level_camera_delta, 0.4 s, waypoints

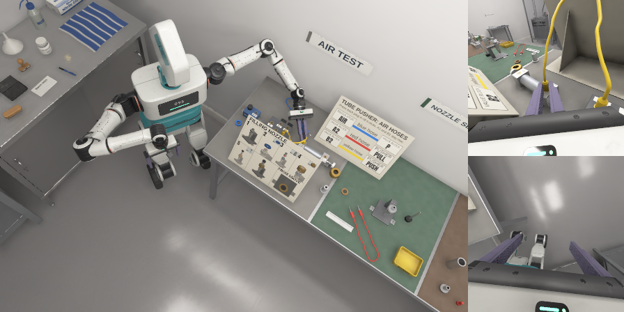R -210 1531 714, 0 100 0, -90 0 -45, 128. L 516 1661 922, 16 41 -90, -99 0 -17, 14. Base. Camera 2592, 7 90 44, 100 -8 0

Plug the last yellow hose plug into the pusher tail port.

R501500500500500500500 L500517501501500501486 B500500500
